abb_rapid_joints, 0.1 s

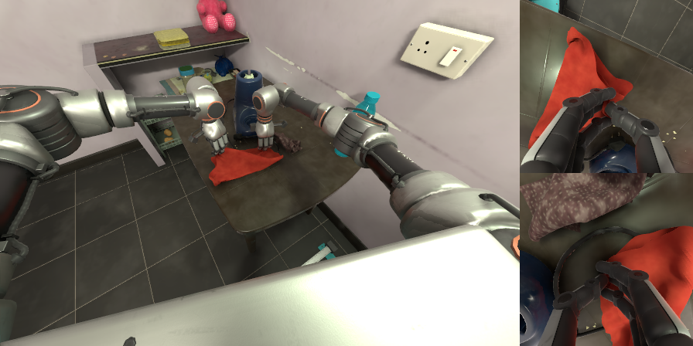R joints 71 18 -71 50 -112 87 29, 687 -158 21, 1 0 -100, -100 0 -1, 0, tips 0 -7 144, 23 -5 144, 0 9 149, -23 -3 144. L joints 94 13 -106 84 95 -75 -71, 638 44 93, 0 0 -100, 78 62 0, 0, tips 0 6 143, 23 4 144, 0 -10 149, -23 6 144. Torso joints 595. Base. Head -12 53. Camera 122 -16 596, 58 -13 -80, -21 -98 0
T_ROB_R: MoveAbsJ [70.5,18.4,-71.2,50.1,-111.9,87.0,29.0], vmax, fine, tool0;
T_ROB_R: g_MoveTo 0.0;
T_ROB_R: Set_thumb [0.0,-6.5,143.9];
T_ROB_R: Set_index [23.0,-5.2,143.7];
T_ROB_R: Set_middle [0.0,9.4,149.1];
T_ROB_R: Set_ring [-23.0,-2.8,143.8];
T_ROB_L: MoveAbsJ [93.7,12.6,-106.1,84.1,95.4,-75.1,-71.3], vmax, fine, tool0;
T_ROB_L: g_MoveTo 0.0;
T_ROB_L: Set_thumb [0.0,5.8,143.5];
T_ROB_L: Set_index [23.0,3.8,143.9];
T_ROB_L: Set_middle [0.0,-9.7,149.2];
T_ROB_L: Set_ring [-23.0,6.0,143.8];
Set_torso [594.7];
Set_base [0.0,0.0,0.0];
Set_head [-12.4,53.5];

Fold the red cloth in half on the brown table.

T_ROB_R: MoveAbsJ [70.4,18.4,-71.2,50.0,-111.9,86.9,28.9], vmax, fine, tool0;
T_ROB_R: g_MoveTo 0.3;
T_ROB_R: Set_thumb [0.0,3.4,138.9];
T_ROB_R: Set_index [23.0,-4.9,143.5];
T_ROB_R: Set_middle [0.0,-3.7,143.7];
T_ROB_R: Set_ring [-23.0,-2.8,143.7];
T_ROB_L: MoveAbsJ [91.6,12.3,-106.8,81.2,94.1,-73.8,-68.3], vmax, fine, tool0;
T_ROB_L: Set_thumb [0.0,-4.0,138.6];
T_ROB_L: Set_index [23.0,3.9,143.9];
T_ROB_L: Set_middle [0.0,3.6,143.7];
T_ROB_L: Set_ring [-23.0,5.6,143.5];
Set_base [-0.1,0.1,0.0];
